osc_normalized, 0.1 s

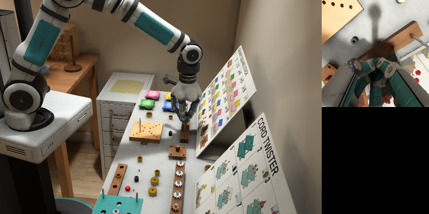R 519 255 71, 0 0 -100, 98 22 0, 0, tips 0 -8 147, 8 -2 150, 4 6 150, -4 6 149, -7 -2 150. Base. Camera 748 -686 658, -28 82 -49, 94 34 3

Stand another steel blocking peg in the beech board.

[0.001, 0.002, -0.001, 0.000, 0.000, 0.000, 0.70, 0.000, 0.019, -0.017, -0.026, 0.009, -0.024, -0.017, -0.020, -0.025, 0.015, -0.018, -0.022, 0.025, 0.008, -0.025, 0.000, 0.000, 0.000]
